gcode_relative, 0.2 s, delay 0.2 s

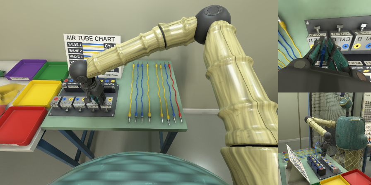R 549 217 904, 18 -6 -98, 35 94 1, 12. Camera 127 1 1451, 65 1 -76, 2 -100 0

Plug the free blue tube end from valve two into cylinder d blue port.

G91 G1 X-0.5 Y-0.1 Z3.2 A0.0 B0.0 C0.0 S0.0
